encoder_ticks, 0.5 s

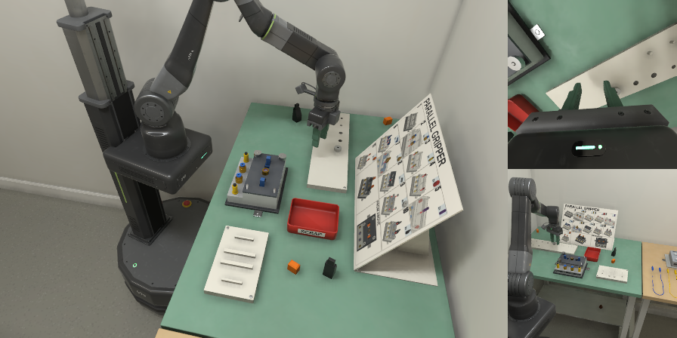R joints -23 38 81 0 61 33, 559 145 82, -1 0 -100, 16 99 -1, 42. Torso joints 430. Base. Camera 773 -735 774, -33 65 -68, 89 45 -1
1781,2486,2973,2047,2738,2419,42,430,0,0,2048

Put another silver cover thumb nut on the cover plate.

1756,2583,2841,2052,2766,2105,42,430,0,0,2048
